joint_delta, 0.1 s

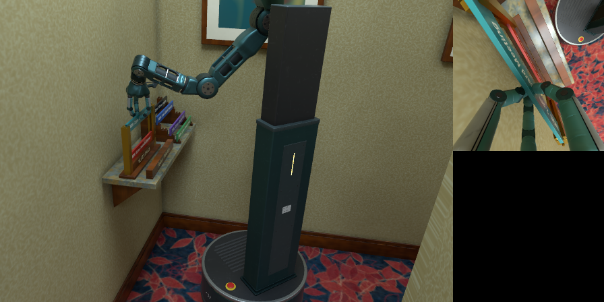R joints -72 36 80 -43 -101 -111, 313 455 996, 6 4 -100, -98 17 -5, 2, tips 0 -6 152, 14 8 152, -6 3 151. Torso joints 760. Base. Camera -1116 934 1529, 76 -50 -42, -53 -85 5

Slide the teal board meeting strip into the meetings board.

R500500501500500499516t500521486i473485481m525486479 T475 B500500500
